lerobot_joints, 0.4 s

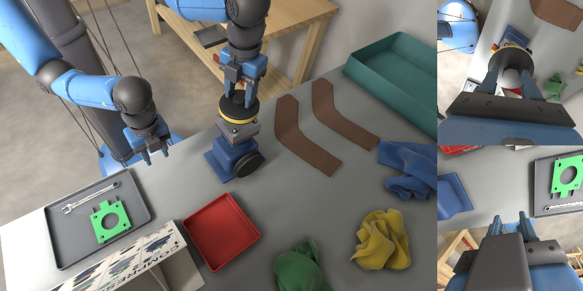R joints 1 11 102 0 -113 25, 491 -224 1011, 0 0 -100, -45 -89 0, 40. L joints -24 50 61 0 -111 -73, 638 -35 1147, 0 0 -100, 99 -12 0, 48. Torso joints 829. Base. Camera 827 -452 1589, -29 49 -82, 86 51 0
{"right_j1.pos": 1.1, "right_j2.pos": 10.8, "right_j3.pos": 102.4, "right_j4.pos": -0.2, "right_j5.pos": -113.2, "right_j6.pos": 25.4, "right_grip.pos": 42, "left_j1.pos": -24.2, "left_j2.pos": 50.3, "left_j3.pos": 61.2, "left_j4.pos": 0.0, "left_j5.pos": -111.5, "left_j6.pos": -72.5, "left_grip.pos": 51, "t1.pos": 828.9, "forward.pos": 0.0, "left.pos": 0.0, "turn_left.pos": 0.0}

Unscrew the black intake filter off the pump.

{"right_j1.pos": 1.1, "right_j2.pos": 10.8, "right_j3.pos": 102.4, "right_j4.pos": -0.2, "right_j5.pos": -113.2, "right_j6.pos": 25.4, "right_grip.pos": 42, "left_j1.pos": -24.2, "left_j2.pos": 50.5, "left_j3.pos": 60.8, "left_j4.pos": 0.0, "left_j5.pos": -111.4, "left_j6.pos": -127.2, "left_grip.pos": 51, "t1.pos": 828.9, "forward.pos": -0.1, "left.pos": 0.0, "turn_left.pos": 0.0}
